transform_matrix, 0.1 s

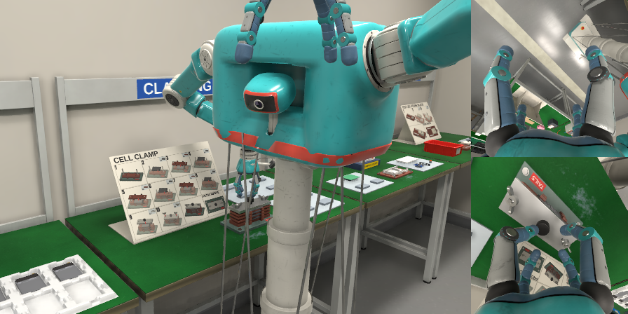R -176 -353 126, 0 0 -100, 100 -6 0, 48, tips 0 -31 123, 31 0 123, 0 31 123, -30 0 123. L 427 336 614, 0 0 -100, 0 -100 0, 126, tips 0 73 123, 73 0 123, 0 -73 123, -73 0 123. Base. Camera 778 636 614, -65 -72 -25, -75 67 2
right matrix: 0.063 0.998 0.001 -0.176 0.998 -0.063 0.004 -0.353 0.004 0.001 -1.000 0.126; gripper: 0.048; thumb: 0.000 -0.031 0.123; index: 0.031 0.000 0.123; middle: 0.000 0.031 0.123; ring: -0.030 0.000 0.123
left matrix: 1.000 0.000 -0.001 0.427 0.000 -1.000 0.000 0.336 -0.001 0.000 -1.000 0.614; gripper: 0.126; thumb: 0.000 0.073 0.123; index: 0.073 0.000 0.123; middle: 0.000 -0.073 0.123; ring: -0.073 0.000 0.123
base: 0.000 0.000 0.000

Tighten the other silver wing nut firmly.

right matrix: -0.093 0.996 0.000 -0.192 0.996 0.093 0.005 -0.352 0.005 0.000 -1.000 0.127; index: 0.030 0.000 0.123
left matrix: 1.000 0.000 -0.002 0.427 0.000 -1.000 0.000 0.336 -0.002 0.000 -1.000 0.614
